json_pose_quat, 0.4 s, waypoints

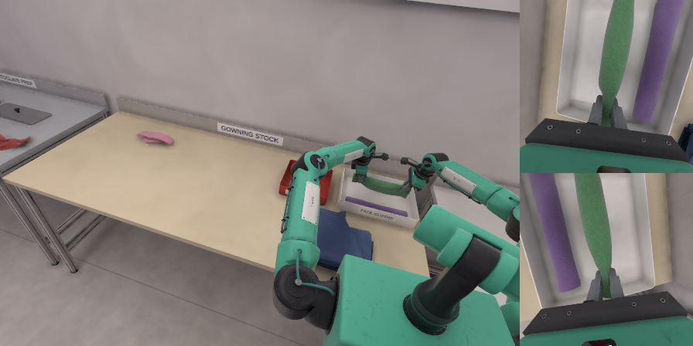R 821 -142 105, 23 20 -95, 97 -2 23, 12. L 823 50 105, 22 -21 -95, -97 2 -23, 14. Base. Camera -289 276 901, 76 18 -62, 29 -96 7
{"right": {"position": [0.821, -0.142, 0.105], "rotation": [0.009, 0.697, 0.700, 0.154], "gripper": 0.012}, "left": {"position": [0.823, 0.050, 0.105], "rotation": [0.007, -0.683, 0.714, -0.152], "gripper": 0.014}, "base": [0.000, 0.000, 0.000]}

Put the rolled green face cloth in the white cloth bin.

{"right": {"position": [0.827, -0.142, 0.100], "rotation": [0.012, 0.696, 0.701, 0.157], "gripper": 0.007}, "left": {"position": [0.829, 0.050, 0.100], "rotation": [0.012, -0.683, 0.714, -0.156], "gripper": 0.008}}
